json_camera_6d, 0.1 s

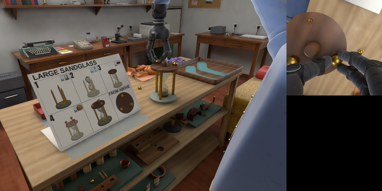R 81 -193 1033, 1 90 44, -89 -19 42, 10, tips 0 -16 175, 15 17 177, -15 16 178. Base. Camera 493, -1 -90 -44
{"arm": {"position": [0.081, -0.193, 1.033], "rotation": [-0.462, 0.390, -0.796, -0.887, -0.194, 0.420], "gripper": 0.010, "thumb": [0.000, -0.016, 0.175], "index": [0.015, 0.017, 0.177], "middle": [-0.015, 0.016, 0.178]}, "base": [0.000, 0.000, 0.000]}

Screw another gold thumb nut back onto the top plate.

{"arm": {"position": [0.081, -0.194, 1.033], "rotation": [-0.475, 0.388, -0.790, -0.880, -0.200, 0.431], "gripper": 0.000, "thumb": [0.000, -0.002, 0.169], "index": [0.015, 0.006, 0.173], "middle": [-0.015, 0.003, 0.173]}, "base": [0.000, 0.000, 0.000]}
